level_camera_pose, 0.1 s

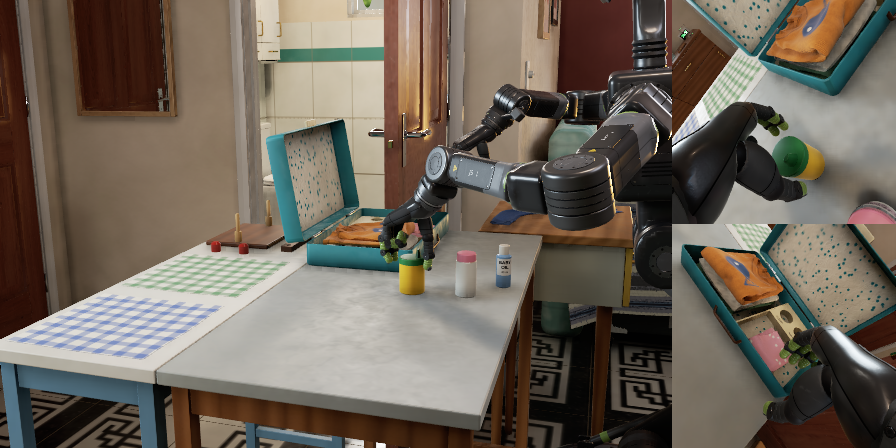R 326 307 1873, -5 100 -1, -99 -5 -11, 62, tips 15 8 125, 21 85 125, 4 85 125, -13 86 122, -28 88 109. L 137 393 1434, 0 100 0, 73 0 -69, 75, tips 15 -2 125, 24 -92 126, 6 -92 125, -10 -40 66, -21 -39 59. Base. Camera 460, 0 22 98, 100 2 0
R581577718495600499401495489062t500500500i500500500m500500500r500500500l500500500 L534598609500600500573500431075t500500500i500500500m500500500r500500500l500500500 B500500500

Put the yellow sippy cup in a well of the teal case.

Ri500499500 L534598609500600500573500431071t500498500i500504500m500505500
